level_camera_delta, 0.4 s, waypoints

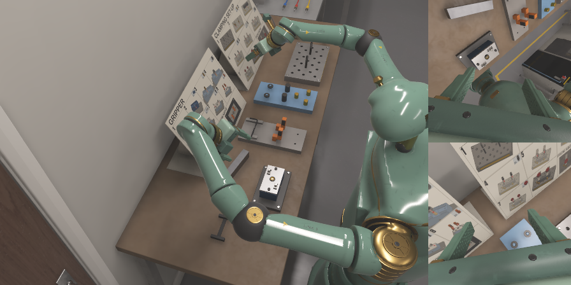R 100 979 1288, -44 76 47, 74 1 67, 90. L 2 946 784, 54 78 32, 68 -62 39, 80. Base. Camera 1219, -5 76 65, 100 7 0

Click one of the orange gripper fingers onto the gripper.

R500500500500500500500 L528589576514522532500 B500500500
